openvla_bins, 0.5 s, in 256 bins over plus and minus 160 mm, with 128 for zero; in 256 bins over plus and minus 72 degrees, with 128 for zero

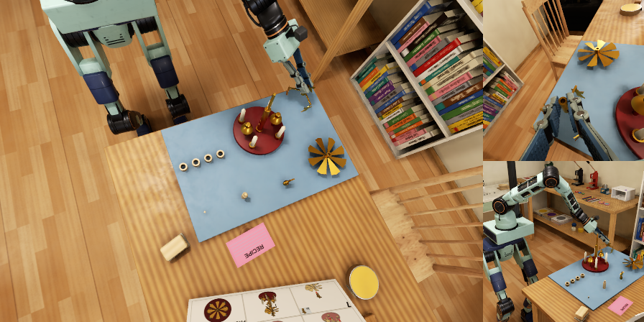R 203 -242 714, 56 60 57, -54 79 -29, 15. Base. Camera 701, 10 -27 -96

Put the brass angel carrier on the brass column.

116 123 39 128 130 133 0 128 128 128
